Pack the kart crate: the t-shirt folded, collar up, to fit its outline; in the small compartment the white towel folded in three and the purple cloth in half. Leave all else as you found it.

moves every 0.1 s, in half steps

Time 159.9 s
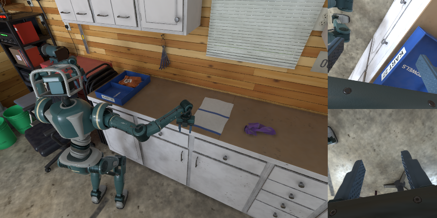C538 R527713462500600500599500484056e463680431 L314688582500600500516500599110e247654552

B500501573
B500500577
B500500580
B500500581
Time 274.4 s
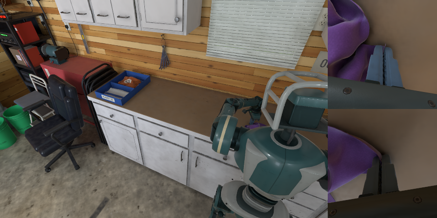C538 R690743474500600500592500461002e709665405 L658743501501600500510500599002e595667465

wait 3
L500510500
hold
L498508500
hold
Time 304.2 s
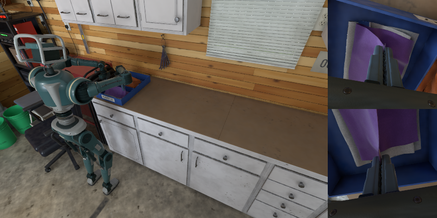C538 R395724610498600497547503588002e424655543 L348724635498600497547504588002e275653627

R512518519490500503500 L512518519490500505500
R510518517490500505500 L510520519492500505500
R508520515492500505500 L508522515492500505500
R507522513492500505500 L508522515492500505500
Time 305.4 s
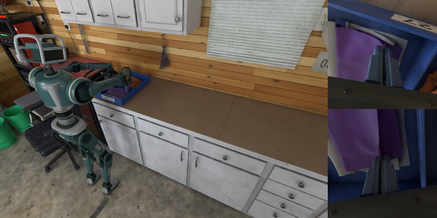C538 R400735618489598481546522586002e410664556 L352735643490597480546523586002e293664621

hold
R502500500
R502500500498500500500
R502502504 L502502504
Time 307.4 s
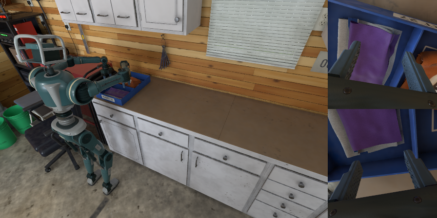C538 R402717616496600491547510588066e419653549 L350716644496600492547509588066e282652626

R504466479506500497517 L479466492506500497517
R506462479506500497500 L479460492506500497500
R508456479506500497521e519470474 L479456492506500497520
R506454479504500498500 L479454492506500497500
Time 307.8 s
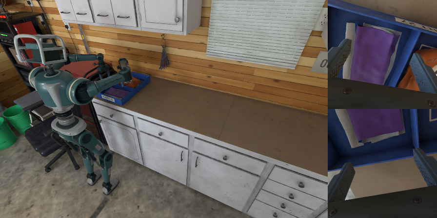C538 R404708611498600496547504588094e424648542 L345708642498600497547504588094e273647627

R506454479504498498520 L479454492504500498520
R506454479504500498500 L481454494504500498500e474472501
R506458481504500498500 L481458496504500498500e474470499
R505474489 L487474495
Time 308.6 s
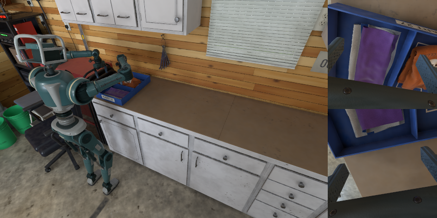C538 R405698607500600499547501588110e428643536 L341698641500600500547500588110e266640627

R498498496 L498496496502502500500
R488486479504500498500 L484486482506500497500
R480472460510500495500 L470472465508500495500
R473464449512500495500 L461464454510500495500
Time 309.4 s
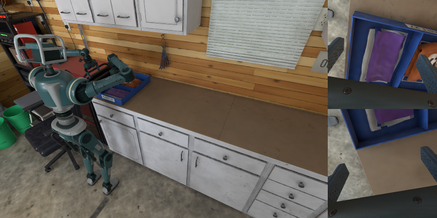C538 R396686590506599512547487587110e433637522 L328687626506599512547486587110e250634626

R472466447509500493500 L461466454510500495500
R473466449509500493500 L463466455510500495500e460476486
R473466449510500495500 L463466455510500495500
R473466449510500495500 L463466454510500495500
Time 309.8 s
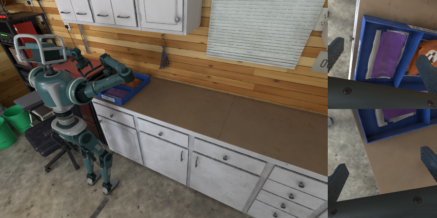C538 R390679579511597520546477586110e435634515 L320679616511597520546477586110e242630623

R475468452508500495500 L465470455508502497500
R485480471504500498500 L477482474
L493494493500500500500
R500502502
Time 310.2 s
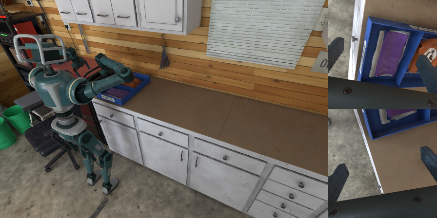C538 R387675574513596523545474585110e435632511 L316675611512597523546474585110e237628621

L502500502500500500500
hold
hold
R500500500 L500500500
R498500500
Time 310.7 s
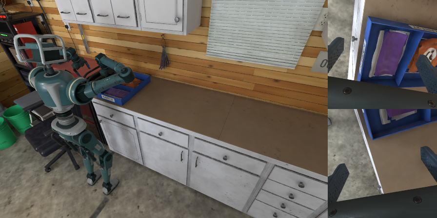C538 R387676574512597523545474585110e435632512 L316675611512597523546474585110e238628621

hold
hold
hold
hold
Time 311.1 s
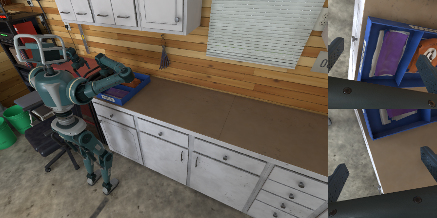C538 R387676574512597523545474585110e435632512 L316675611512597523546474585110e238628621

hold
hold
hold
hold
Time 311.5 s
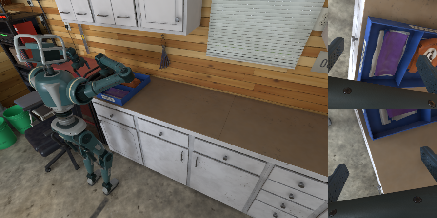C538 R387675574512597523545474585110e435632512 L316675611512597523546474585110e238628621

done
